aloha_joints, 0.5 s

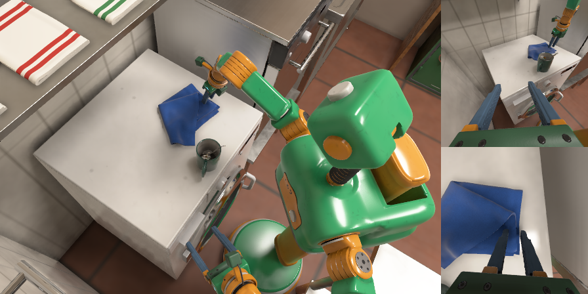R joints 132 25 119 105 70 32 -60, 240 -488 882, 13 -22 -97, -84 -55 1, 26. L joints 114 70 -104 124 124 -38 153, 365 48 1055, 30 -80 -53, -94 -35 -1, 60. Torso joints 768. Camera 424 212 1837, -17 -45 -88, -97 21 8
[1.991, 1.223, -1.807, 2.173, 2.160, -0.661, 2.679, 0.75, 2.299, 0.438, 2.082, 1.834, 1.215, 0.561, -1.044, 0.32, 0.768]

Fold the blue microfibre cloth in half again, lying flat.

[1.990, 1.223, -1.806, 2.172, 2.161, -0.660, 2.678, 0.75, 2.321, 0.493, 2.052, 1.823, 1.213, 0.559, -1.098, 0.32, 0.768]
